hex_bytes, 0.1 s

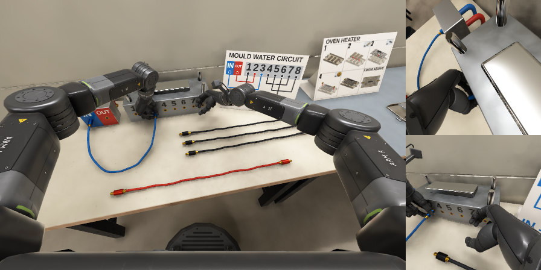R -13 501 536, -63 76 -12, -19 0 98, 34, tips 14 23 125, 24 71 125, 6 72 125, -10 40 66, -21 39 60. L -228 535 540, 37 91 18, 90 -40 18, 11, tips 9 -33 124, 25 -59 125, 2 -60 125, -10 -43 56, -22 -41 51. Base. Head 0 52. Camera 590, 0 79 61, 100 0 0

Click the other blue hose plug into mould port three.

8047FB7FD800800800A688008008008008008008008008008008008008008008007FB8007FA800800800FFF800800800800800800800800800800800800800800800800800800800800
